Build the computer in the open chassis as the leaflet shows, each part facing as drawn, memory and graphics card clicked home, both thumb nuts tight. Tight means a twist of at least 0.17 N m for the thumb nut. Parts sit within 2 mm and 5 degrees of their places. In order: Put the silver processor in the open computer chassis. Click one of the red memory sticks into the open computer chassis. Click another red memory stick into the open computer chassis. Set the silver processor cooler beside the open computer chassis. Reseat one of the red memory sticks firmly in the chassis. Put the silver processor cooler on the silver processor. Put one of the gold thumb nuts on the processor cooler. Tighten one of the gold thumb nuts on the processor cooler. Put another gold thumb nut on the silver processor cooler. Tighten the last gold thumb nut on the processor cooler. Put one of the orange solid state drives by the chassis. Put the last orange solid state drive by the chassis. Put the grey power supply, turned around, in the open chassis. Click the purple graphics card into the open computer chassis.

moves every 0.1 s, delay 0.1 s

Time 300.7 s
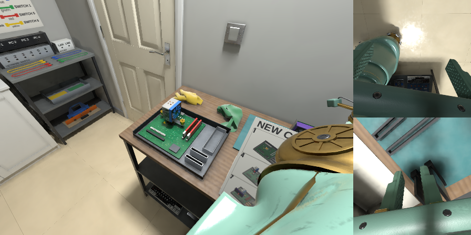C542 R629602325500600501583499555025e613497274 L375586176499600500434499576110e422505128 E459543

R523503467499481500500e498497486
R522502468500482500500e494490497
R518501474500485499500e494489504
R513500482500489499500e496493504
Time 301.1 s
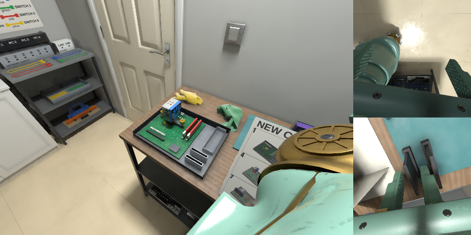C542 R638604311499600501565500576025e612496268 L375586176499600500434499576110e422505128 E459543

R507500490500494500500e498497502
R503500496
hold
hold
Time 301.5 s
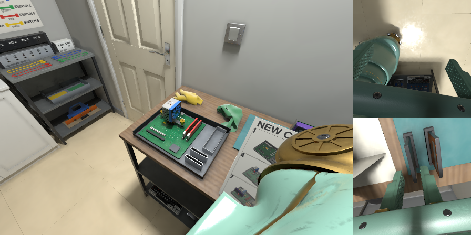C542 R642604306500600501557499582025e611494269 L375586176499600500434499576110e422505128 E459543

hold
hold
R500500501
R500501501
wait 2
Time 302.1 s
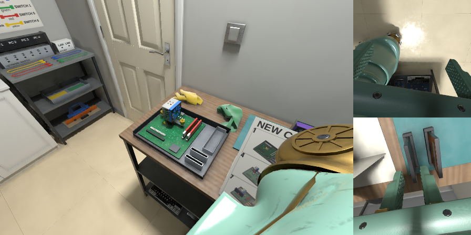C542 R642604306500600501557499582025e611495269 L375586176499600500434499576110e422505128 E459543

hold
R499504500
R498509499500500500497e502502508
R498515499e503504513
R499518499e504506515
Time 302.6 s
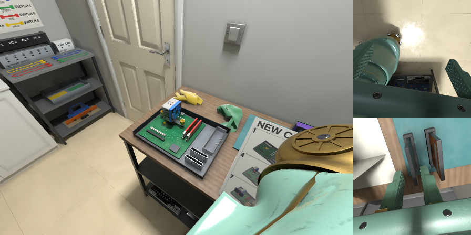C542 R641607306500600501557499582025e612495270 L375586176499600500434499576110e422505128 E459543

R500520499
R500520499
R499516500500500500495
R499511500
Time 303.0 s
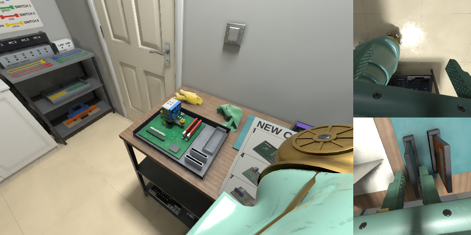C542 R641616306499600501557500582017e614499275 L375586176499600500434499576110e422505128 E459543

R500505500
hold
hold
R501500500
R502500500500500500482
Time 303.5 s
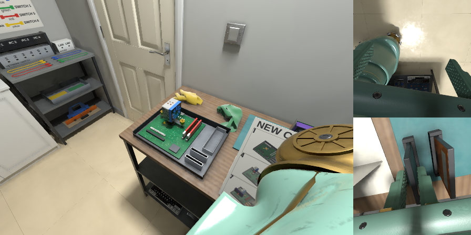C542 R641618306500600501557500582017e615501276 L375586176499600500434499576110e422505128 E459543

hold
hold
hold
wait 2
R500492500
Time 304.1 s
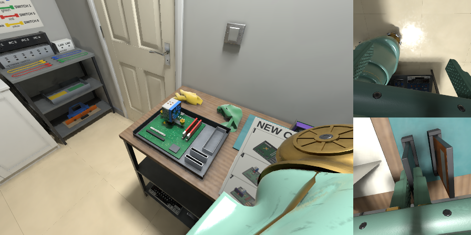C542 R641618306500600501557500582006e615502276 L375586176499600500434499576110e422505128 E459543

R501484500
R500474500
R498469502
R493469508
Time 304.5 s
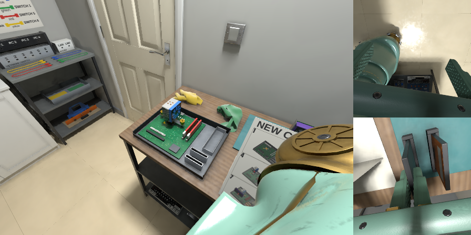C542 R641612306500600501557500582006e613498274 L375586176499600500434499576110e422505128 E459543

R487474514
R481480519
R478483522
R476485522
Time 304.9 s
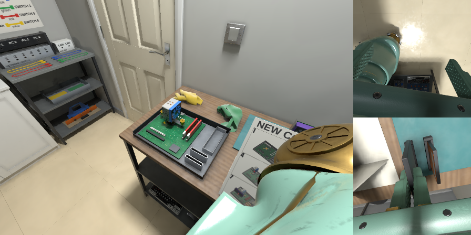C542 R636600311500600501557499582006e607489275 L375586176499600500434499576110e422505128 E459543

R477486522
R477486522
R477486522500500500500
R476488523
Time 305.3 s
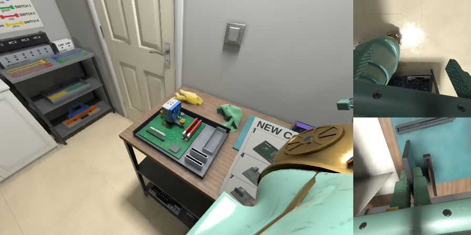C542 R627594321500600500557500582006e602484280 L375586176499600500434499576110e422505128 E459543

R476491524
R476495525
R477497525
R476499525
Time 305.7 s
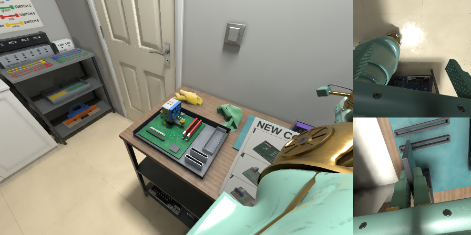C542 R617590331500600500557500582006e598480287 L375586176499600500434499576110e422505128 E459543

R475499524
R475499523
R475499523
R475499524
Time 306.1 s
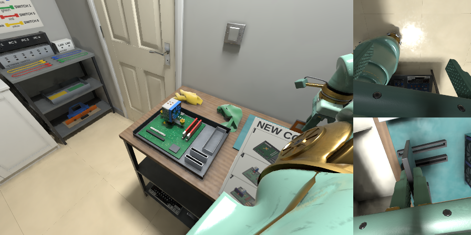C542 R606590341500600500557500582006e594480295 L375586176499600500434499576110e422505128 E459543

R474498525
R473499524
R473499521
R472500519
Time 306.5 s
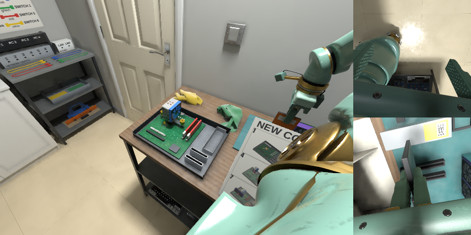C542 R596590351500600500557500582006e590480303 L375586176499600500434499576110e422505128 E459543

R473500517
R482500511
R494499504
hold
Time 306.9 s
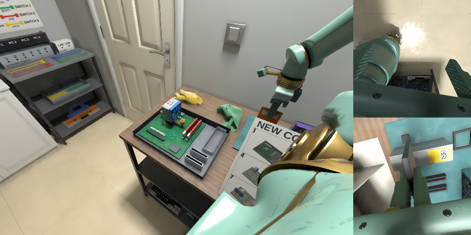C542 R585590358500600500557500582006e586480309 L375586176499600500434499576110e422505128 E459543

hold
hold
hold
R489500507e491500508
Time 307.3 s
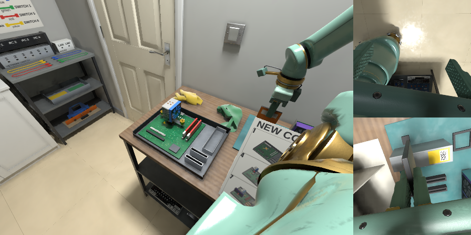C542 R585590358500600501557500582006e586480309 L375586176499600500434499576110e422505128 E459543

R477501515
R470501519
R470500518
R469501515e492505514
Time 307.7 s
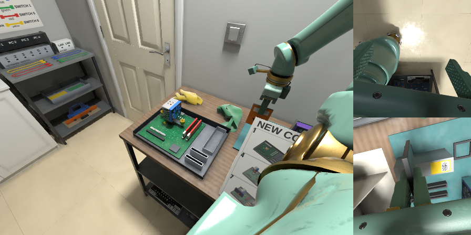C542 R578590363500600500557500582006e582481314 L375586176499600500434499576110e422505128 E459543

R467502512e494506512
R466504505e496506510
R466506499e498507508
R466507495e498506508
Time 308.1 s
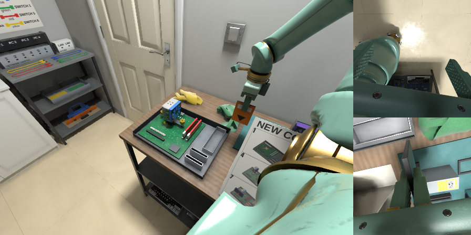C542 R564591368500600500557500582006e578483319 L375586176499600500434499576110e422505128 E459543

R467508493e496506509
R467507492e494505509
R467507491e494506509
R467506492e493507510
